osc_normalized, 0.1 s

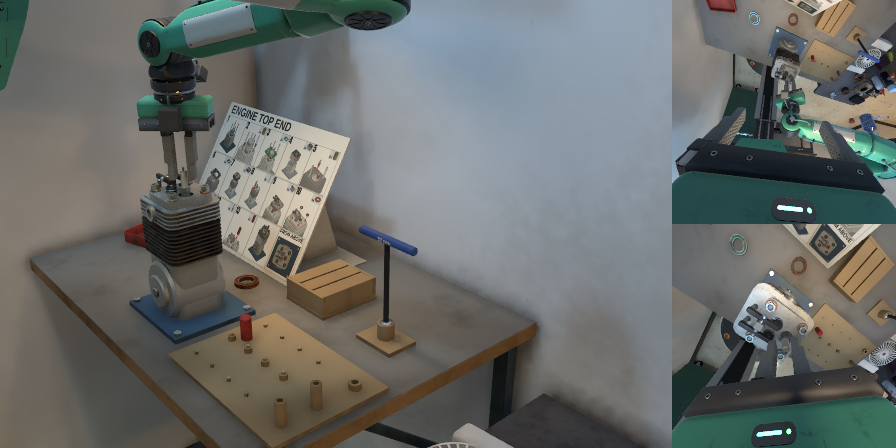R 392 -114 253, 0 0 -100, 54 -84 1, 20. L 603 -61 559, -55 -7 -83, -1 -100 9, 110. Base. Camera -347 -987 610, 74 56 -38, 60 -80 -1

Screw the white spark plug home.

[0.000, 0.000, 0.000, 0.000, -0.001, 0.179, 0.85, 0.000, 0.000, 0.000, 0.000, 0.000, 0.000, -1.00, 0.000, 0.000, 0.000]
